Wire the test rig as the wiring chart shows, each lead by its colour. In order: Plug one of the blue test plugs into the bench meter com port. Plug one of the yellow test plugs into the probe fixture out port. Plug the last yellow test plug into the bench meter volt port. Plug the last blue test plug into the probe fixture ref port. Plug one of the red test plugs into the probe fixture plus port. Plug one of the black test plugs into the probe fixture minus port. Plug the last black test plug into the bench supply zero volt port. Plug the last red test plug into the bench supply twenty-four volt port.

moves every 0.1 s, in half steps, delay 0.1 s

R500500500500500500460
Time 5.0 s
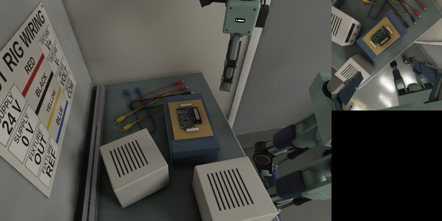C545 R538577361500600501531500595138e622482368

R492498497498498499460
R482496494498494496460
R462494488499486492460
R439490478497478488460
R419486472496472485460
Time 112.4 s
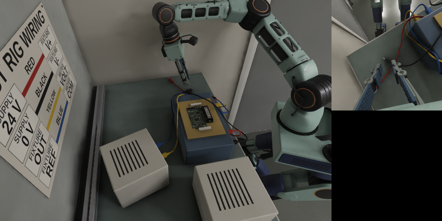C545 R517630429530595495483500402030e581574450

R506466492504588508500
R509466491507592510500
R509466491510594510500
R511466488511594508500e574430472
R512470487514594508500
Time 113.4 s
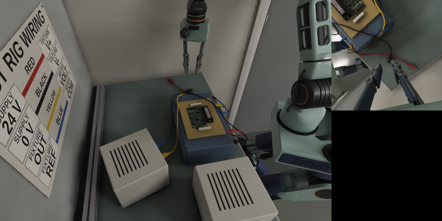C545 R523613423498600496407500536030e611543433

R519480484505594494500
R520482482502594497500e512466418
R521484481501590498500e514470419
R519488484500576500500e511478434
R513494489498558499500e506486450
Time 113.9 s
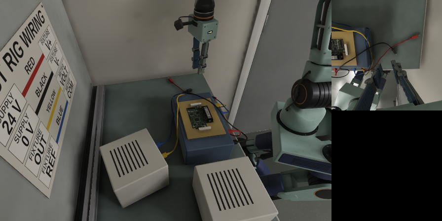C545 R529608418499600500473499596030e616531407

R509498491498540499500e502492467
R506498492500524500500
R505498496500512500500
R503500500500506500500
hold
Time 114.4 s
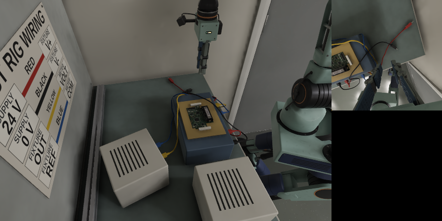C545 R530607417499600500496500600030e617529401

hold
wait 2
R500498500500502500500
R499496502500504500500
R499496502502508501500e503500502
R499494502502512501500e506500499
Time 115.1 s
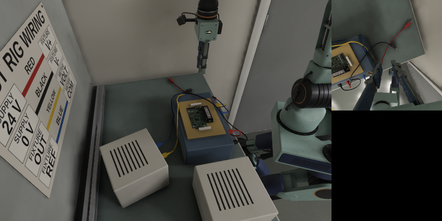C545 R530607417499600500498500600030e617529400

R500490500500516503500e506498492
R499490502502520504500e508498489
R498490503502524504500e508498489
R496488502502526504500e508498486
R497488500503528507500e509496484
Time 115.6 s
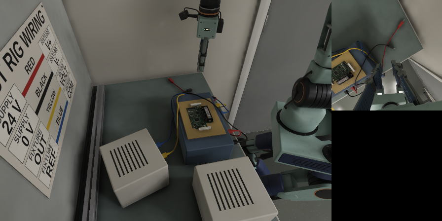C545 R530604417496600503520498598030e619529398

R496488502503532507500e507496483
R496490505503536507500e504498481
R494492501502538504500
R496494502502540504500e498498479
R493496503501540506500e501498486
